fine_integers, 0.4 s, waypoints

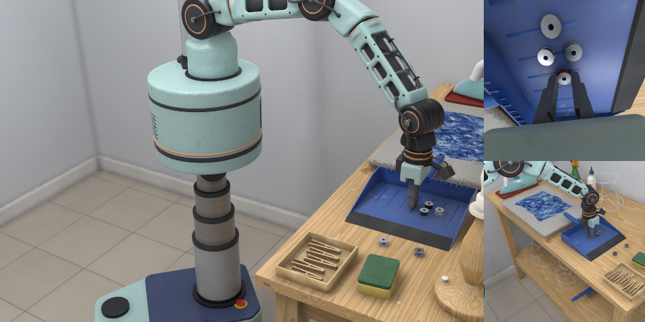R 402 -597 8, 0 0 -100, -69 -72 0, 19. Camera -224 -1719 776, 17 87 -46, 98 -21 -4
40227,-59673,761,-29107,11714,-42,1896

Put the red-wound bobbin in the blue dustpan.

40182,-59687,361,-29118,11720,-66,13
